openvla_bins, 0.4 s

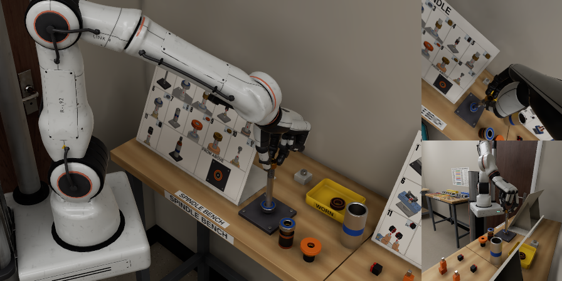R 147 48 1436, -2 80 59, 58 -47 66, 14, tips 21 51 176, 34 86 178, 8 86 177, -14 61 79, -31 59 72. Base. Camera 1078, 1 -80 -60

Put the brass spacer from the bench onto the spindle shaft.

128 157 150 128 127 127 0 128 128 128 128 128 128 128 128 128 128 128 128 128 128 128 128 128 128
